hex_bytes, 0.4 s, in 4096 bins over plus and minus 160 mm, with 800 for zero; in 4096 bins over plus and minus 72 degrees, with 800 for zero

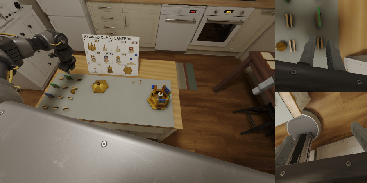R 456 317 177, 0 100 0, 97 0 -26, 110. L -493 618 545, -38 92 14, 36 0 93, 22. Base. Head 15 59. Camera 750, 0 86 51, 100 0 0

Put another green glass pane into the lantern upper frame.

8007FC7FF8008008000009C079FA4E8957FF6B8CD1800800800800800
